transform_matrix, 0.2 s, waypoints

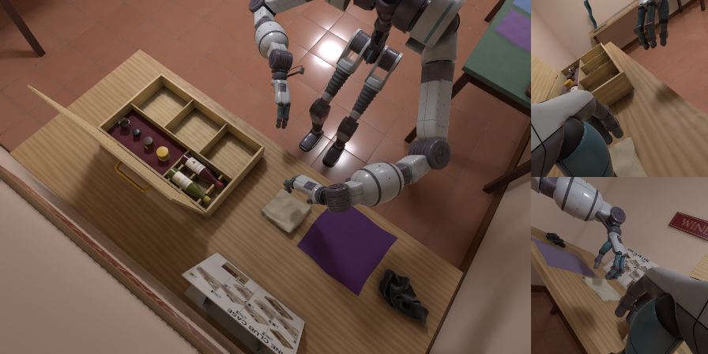R 554 -113 917, 38 28 -88, 72 50 47, 56, tips 21 20 153, 30 96 155, 6 97 155. L 786 150 913, -1 -4 -100, 1 100 -4, 64, tips 21 -16 153, 30 -100 154, 6 -101 154. Base. Camera 1326 247 2197, -36 -18 -91, -60 80 8
right matrix: -0.576 0.722 0.383 0.554 0.817 0.503 0.281 -0.113 0.010 0.475 -0.880 0.917; gripper: 0.056; thumb: 0.021 0.020 0.153; index: 0.030 0.096 0.155; middle: 0.006 0.097 0.155
left matrix: -1.000 0.012 -0.005 0.786 0.012 0.999 -0.040 0.150 0.005 -0.040 -0.999 0.913; gripper: 0.064; thumb: 0.021 -0.016 0.153; index: 0.030 -0.100 0.154; middle: 0.006 -0.101 0.154
base: 0.000 0.000 0.000

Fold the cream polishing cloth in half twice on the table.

right matrix: -0.424 0.696 0.580 0.538 0.906 0.328 0.268 -0.115 -0.004 0.639 -0.769 0.890; gripper: 0.060; thumb: 0.021 0.018 0.153; index: 0.030 0.098 0.155
left matrix: -1.000 0.013 -0.002 0.824 0.013 1.000 -0.004 0.136 0.002 -0.004 -1.000 0.900; gripper: 0.063; thumb: 0.021 -0.017 0.153; index: 0.030 -0.099 0.154; middle: 0.006 -0.100 0.154
base: 0.001 0.000 0.000
